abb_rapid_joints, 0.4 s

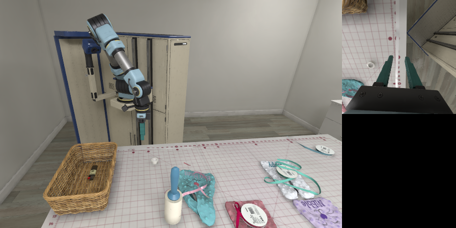R joints 75 30 53 126 -38 41 -33, 508 -341 995, 0 0 -100, -61 79 0, 34. Torso joints 730. Camera 1071 -896 1482, -52 74 -42, 81 59 3
MoveAbsJ [74.8,30.1,53.3,126.1,-38.0,41.5,-32.8], vmax, fine, tool0;
g_MoveTo 33.9;
Set_torso [730.0];

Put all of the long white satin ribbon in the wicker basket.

MoveAbsJ [71.1,35.8,48.9,126.0,-45.6,38.1,-31.0], vmax, fine, tool0;
